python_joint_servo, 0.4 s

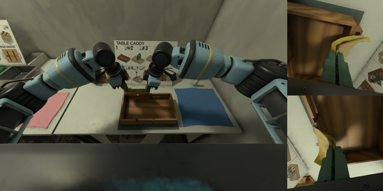R joints 102 23 -86 96 87 -78 -17, 485 -19 153, 6 24 -97, -100 1 -6, 3. L joints 88 32 -67 101 79 -91 -25, 488 95 152, 6 -24 -97, 100 0 6, 2. Torso joints 476. Base. Head 0 52. Camera 141 0 539, 62 0 -79, 0 -100 0
right.servo_j([1.787, 0.402, -1.499, 1.678, 1.514, -1.364, -0.299])
right.gripper.move(0.003)
left.servo_j([1.540, 0.553, -1.176, 1.769, 1.382, -1.584, -0.445])
left.gripper.move(0.002)
torso.move(0.476)
base.move(0.000, 0.000, 0.000)
head.move(0.001, 0.907)

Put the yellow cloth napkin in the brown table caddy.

right.servo_j([1.745, 0.437, -1.537, 1.828, 1.411, -1.326, -0.179])
right.gripper.move(0.000)
left.servo_j([1.468, 0.611, -1.200, 1.933, 1.303, -1.541, -0.356])
left.gripper.move(0.000)
